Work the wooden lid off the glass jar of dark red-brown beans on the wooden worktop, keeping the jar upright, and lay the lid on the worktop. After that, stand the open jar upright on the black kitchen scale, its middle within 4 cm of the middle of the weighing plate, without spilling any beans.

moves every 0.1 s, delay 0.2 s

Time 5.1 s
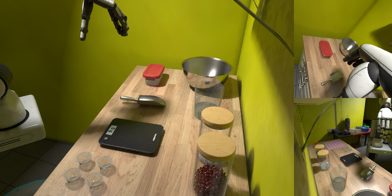C530 R457565497499600499587501549136t521485675i530648677m506649678r482650673l460647646e330514453

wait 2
Ri501500500m501500500r500485502l500497502
Ri503500500m502500500r501441491l502469509
Rm503500500r502418458l509424494
Ri502501500r503434425l510416453
Rr502473443l505453435
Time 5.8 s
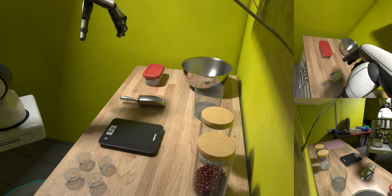C530 R457565497499600499587501549136t521485675i532648677m507649678r483602668l462622654e330514453

Rr501495475l502490452
R500500500l500501485
Rr501500497l501500497
R500500499r501500497l501500497
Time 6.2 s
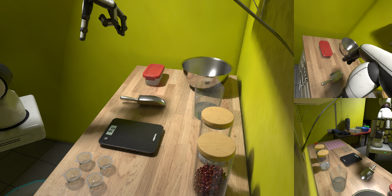C530 R457565497499600499587501549136t521484675i533648677m509649678r485556601l470555588e330514453

R501500498r500500497l501500497
R503500496500501500500r500500497l500500498
R504501494i501501500
R505501491500502500500r500501498
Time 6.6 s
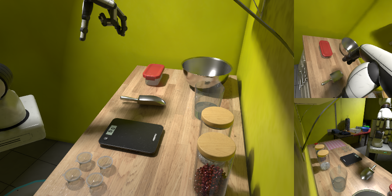C530 R457565497499600499587501549136t521484675i533648677m509649678r486556597l470555586e330514454

R506502488500503500500r500501498
R508502485500503500500
R510503483500503500500t500501500i500499500m500499500
R512503480500504500500
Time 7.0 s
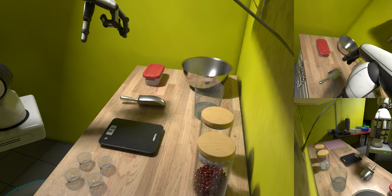C530 R460566492499600500589501546136t521484675i534649677m509649678r486557594l470555585e331513455

R513503479500504500500t500502501i500498501m500497500
R514503477500504500500t500500501i499500500m500499500
R515504476499505500500t500502501i500499501m500498500
R516505474499506499500t500501500m501500500
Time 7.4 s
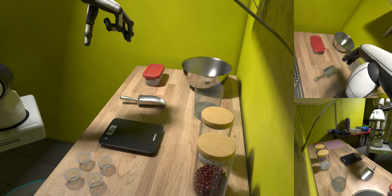C530 R465567484499600500591501541136t521486676i534647677m509647678r486557594l470555585e333513457

R517506472499506499500m500499500
R518506469499506500500
R519506468499507500500i500501500
R520507467500507499500
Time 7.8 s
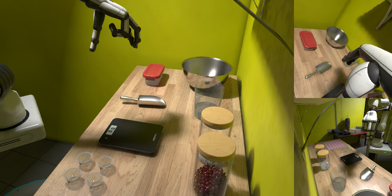C530 R472569472499600500594501534136t521487676i534645678m509646678r486557594l470555585e337512459

R521508465500507499500t500501501
R522508464499507499500i500499500m500499500
R523509464499508500500i499500500
R523509464499508500500t500503501i500499500m500499500l500500499
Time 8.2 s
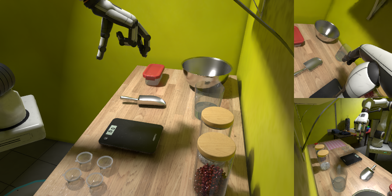C530 R480572457499600501597501524136t522488676i534646678m509646678r486557594l470555585e345510460

R524508463499508499500t500501500
R524508463499508499500t500502500m500499500
R525508462499508499500t500507502i500498501m500496501r500500497l500501498
R525508462499508499500t500502500i500499500m500498500r499500500l501500500
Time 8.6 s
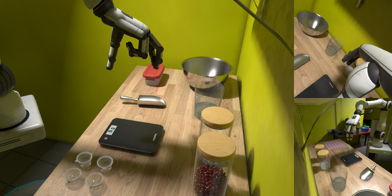C530 R490576441498600501599502512134t522489677i534644678m509645678r486557594l470555584e356510459

R525508463499508499500t500506502i500495501m500496500r500500498l501500499
R526509463499508499500t500496499i500502499m500500499r500500501l500500501
R525509464499508499500t500506501i500504499m500496500r500500499l500500499
R524509465499508499500t500496498i500509497m500501500r500500501l500500501
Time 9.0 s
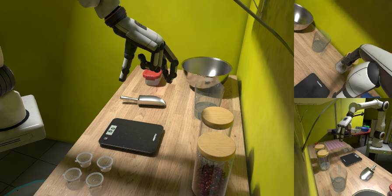C530 R501580424498600501600502501122t521495678i533635681m509641678r486557592l470555583e369511454

R525509465499508499500t500497499i500504498m500501500r500500501
R526510466499508499500t500496499i501503498m500501500
R525510467498508499500i501504498m500499500
R524508470499507499500i501506498
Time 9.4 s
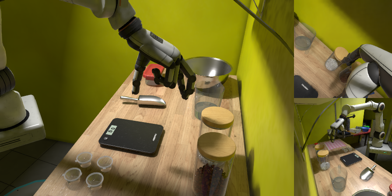C530 R512584408498600501599502489126t522492677i533637680m509641678r486557593l470555584e382515448

R524507472499507499500t500501500
R524506473499507498500t500502500i500509497m500498500
R523506475499506498500t500512502i500504499m500493500r500501497l501501498
R522504478499504499500t500500499i500505498m500499500r500500501l501500501
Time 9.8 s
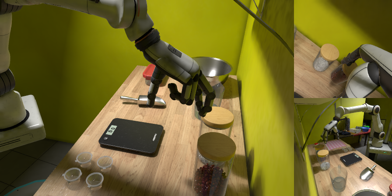C530 R523589395498600501598503478124t522493677i533636681m509640678r486557594l470555584e394521441

R522504480t500497499i501505498r500500501l500500501
R522503483
R520503486
R518502488
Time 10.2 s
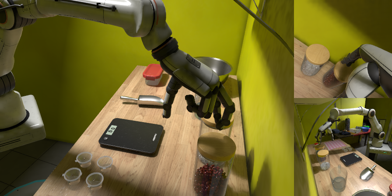C530 R533591384498600501596503474121t521495677i533636681m509638678r486557594l470556585e405530435

R517503488t500501500i500507498
R515503489t500506501i500508498m500497500r500500499l501500499
R513502490t500514502i500503499m500493500r500500496l501501496
R511500493t500499500i500503498m500501500r499500500l501500500
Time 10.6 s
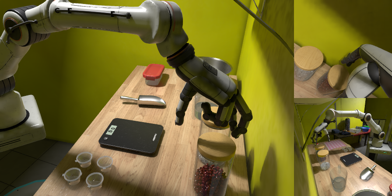C530 R541593379498600501596502474122t521495677i533638680m509639678r486557594l469556585e414540429

R509500495t500494499i500500499m500503500r500500502
R506500497i500499499l500499502
R503500498i500497500l500500501
R501499499
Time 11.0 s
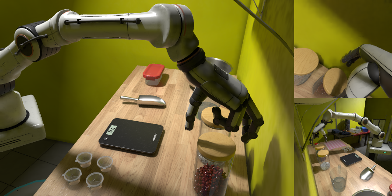C530 R546594375498600501596502474122t521496677i533640678m509638678r486557594l470555584e422552425

hold
hold
hold
hold
hold
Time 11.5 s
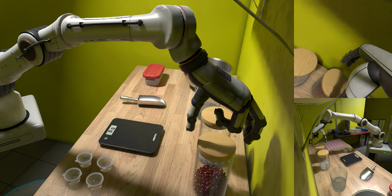C530 R547594375499600500596501474122t521495677i533638678m509638678r486557594l470556585e423554425

R497498501
R497497501
hold
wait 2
R499500500
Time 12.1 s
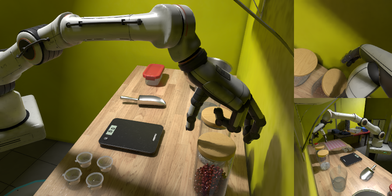C530 R546593375499600500596501474122t521495677i533638678m509638678r486557594l470556585e422553425

R499501500
R498503500
R498505500
R498507500
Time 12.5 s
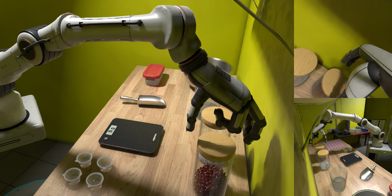C530 R547594375499600500596501474122t521495677i533638678m509638678r486557594l470556585e423553425

R498508499t500502500i500499500m500498500
R498509499t500503500r500500499
R498510500t500511501i500496500m500494500r500500497l500500497
R498510501t500502500m500498500r499500500l501500500
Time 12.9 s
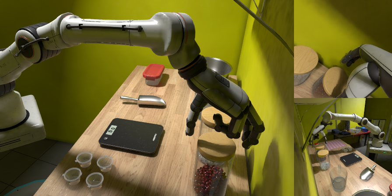C530 R546598374499600500596502474120t521496677i533638678m509637678r486557594l470556585e422551425

R499508500t500506500m500496500r500500499l501500500
R499506500t500514501i500494501m500492500r500501497l500501497
R498506500t500498500i501501500m500499500r500500501l500500501
R498504500t500493499i501500499
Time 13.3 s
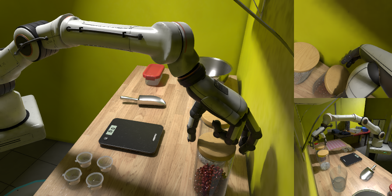C530 R546602374499600500596502474107t522504677i533634679m509632678r486557593l470556584e421550425

Rt500491499i500501499l500500502
R499500500t500497499
hold
Rt500501500l501500500
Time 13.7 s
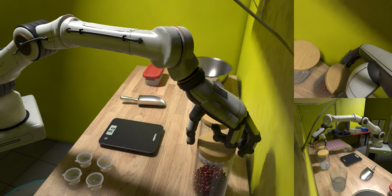C530 R546604374499600500596501474111t521500677i534632678m509632678r486557594l469556584e420550425

hold
Rt500504500i500497500m500497500
Rt500504500i500498500m500498500
Rt500517501i500492501m500492500r500500497l500500498
Rt500501500i500499500m500499500r500500499l500499500
Rt500510500i500494500m500495500r500500498l500500499
Rt501522499i499489500m500490499r500501496l501501497
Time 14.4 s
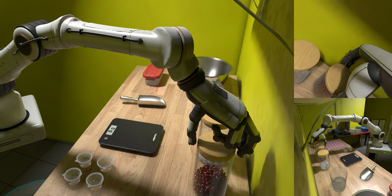C530 R546604374499600500596501474099t521508677i533628678m509628678r486557593l470556584e421550425

Rt502538496i499482500m500482498r500500496l501501496
Rr500500496l501501496
Rr500501496l501501497
Rt502536496i499483500r500501496l501501497
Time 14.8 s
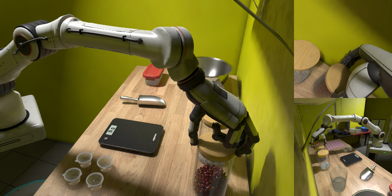C530 R546604374499600500596502474092t521512677i534625678m509624678r486557589l470557580e420550425

Rr500501496l500501497
Rr499501496l500501497
hold
Rr499501497l500501497
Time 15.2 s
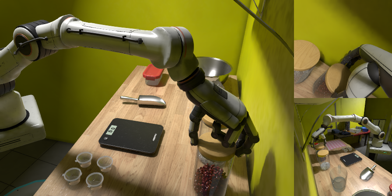C530 R546604374499600500596502474091t521512677i534625678m509624678r486558584l470558576e420550425

hold
Rr500502498
R498498501499500499500
hold
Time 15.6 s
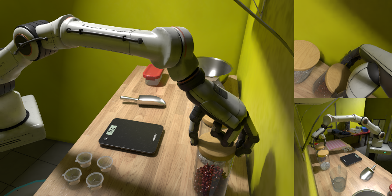C530 R546604374499600500596502474091t521512677i534625678m509624678r485559580l469559573e420550425

R499498501500500498500
R499498500500500498500
hold
R499498501499500498500
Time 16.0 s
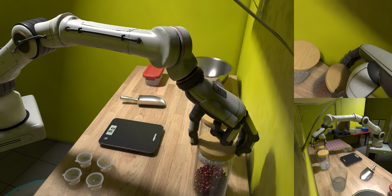C530 R546604374500600500596500474091t521512677i534625678m509624678r486560579l469559572e419548426

hold
R498498501
R498498500500500499500
R499497500500500498500
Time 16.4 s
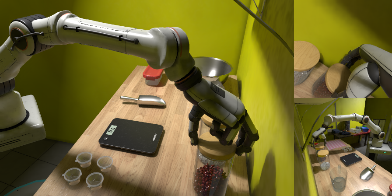C530 R546604374502600499596498473091t521512677i534625678m509624678r486560579l469559572e418546426

hold
hold
R498499501
hold
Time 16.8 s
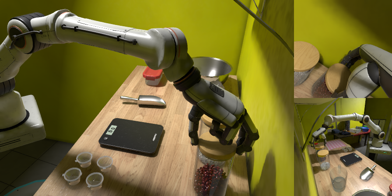C530 R546603374504600499596496474091t521512677i534625678m509624678r486560579l469559572e417545427

hold
hold
R499498500500500501500
R499497500500500502500t503536495i498482499r500501500
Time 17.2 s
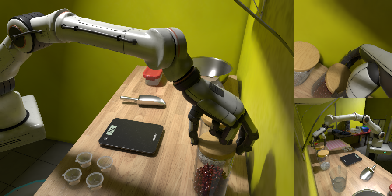C530 R546603374504600499596496473091t521512677i534625678m509624678r486560579l469559572e417545427

R499496501500500502500
R499496501
R499496501501500502500
R499497500
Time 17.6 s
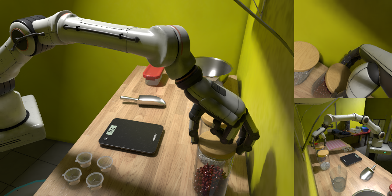C530 R546602374501600499596499473091t522512677i533625678m509624678r486561580l469559572e419547426

R499496500500500501500
R499495500
R499495501
R499496501
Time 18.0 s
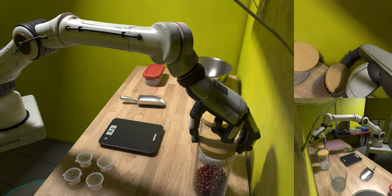C530 R546601374499600500596501473091t522512677i533625678m509624678r486561580l469559572e420550425

R498496501
hold
hold
R499498500
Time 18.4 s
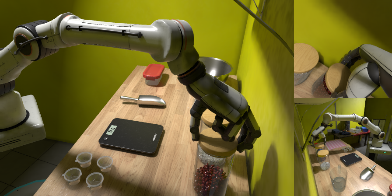C530 R546601374499600500596501473091t522512677i533625678m509624678r486561580l469559572e421550425

hold
hold
R498497500
R498496500
R497494501
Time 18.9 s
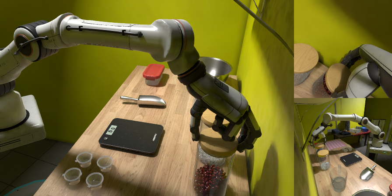C530 R547600374499600500596501473091t522512677i533625678m509624678r486561580l469559572e421550425

R496492502
R495489502t501536496m500483498
R494489502
R493491502
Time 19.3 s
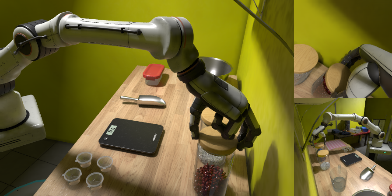C530 R546598374499600500596501473091t522512677i533625678m509624678r486561580l469559572e420549426

R491492502
R488493502
R485495502
R480496502
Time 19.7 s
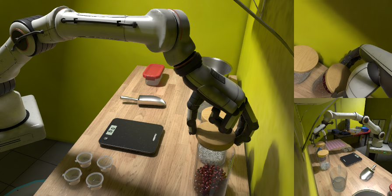C530 R543595375499600500596501473091t522512677i533625678m509624678r486561580l469559572e417544427

R476496502
R473496502
R473497502
R473499502
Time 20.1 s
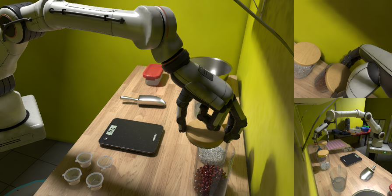C530 R536594376500600500596500473091t522512677i533625678m509624678r486561580l469559572e410536429

R473500502
R471501501
R471502500
R471503501
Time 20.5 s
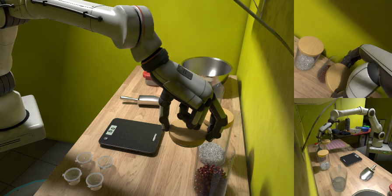C530 R525594376500600500596500473091t522512677i533625678m509624678r486561580l469559572e400527433

R472505503
R474508502
R475512500
R476516499
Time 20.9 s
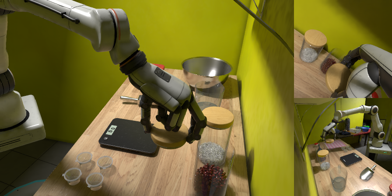C530 R513596377500600500596500473091t522512677i533625678m509624678r486561580l469559572e391521436

R478521499
R482523499
R485525500501500502500
R489524500
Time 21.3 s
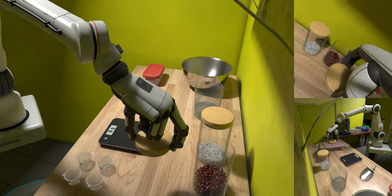C530 R502604376500600500596500473091t522512677i533625678m509624678r486561580l469559572e384518438

R492524500
R494525501499500500500
R495525501
R496525502
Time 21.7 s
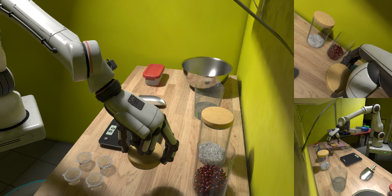C530 R498615376498600501596502473091t522512677i533625678m509624678r486561580l469559572e385518437

R497522501
R499521501
R499519501
R499518502t500536496i499482500
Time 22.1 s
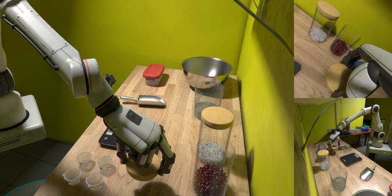C530 R497625376498600500596502473091t522512677i533625678m509624678r486561580l469559572e386519436

R499517501
R499515501
R499513501
R499511501
